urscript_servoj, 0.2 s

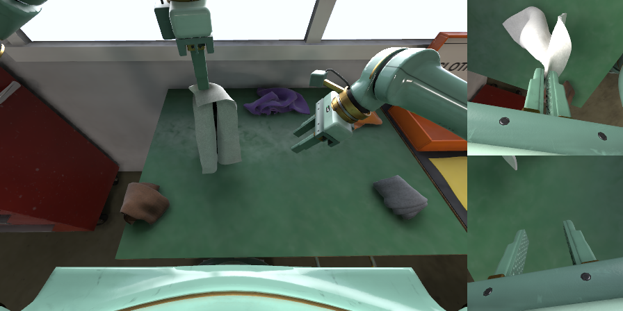R joints 74 58 -61 124 117 -92 16, 438 -166 936, 8 44 -89, 96 -29 -6, 47. L joints 113 20 -75 97 155 -136 51, 460 59 1090, 0 0 -100, -98 -18 0, 5. Torso joints 260. Base. Head 0 57. Camera 169 0 1281, 54 0 -84, 0 -100 0
servoj([1.2915, 1.0141, -1.0687, 2.1677, 2.0358, -1.5970, 0.2828]) # right
rq_move(147) # right
servoj([1.9701, 0.3538, -1.3149, 1.6865, 2.7029, -2.3751, 0.8964]) # left
rq_move(242) # left
set_torso([0.260])
set_base([0.000, 0.000, 0.0000])
set_head([0.0009, 0.9990])

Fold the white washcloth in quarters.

servoj([1.1398, 1.0183, -0.9968, 2.1739, 1.9519, -1.3891, 0.1018]) # right
rq_move(130) # right
rq_move(238) # left
set_base([0.000, 0.000, -0.0003])
set_head([0.0037, 0.9974])
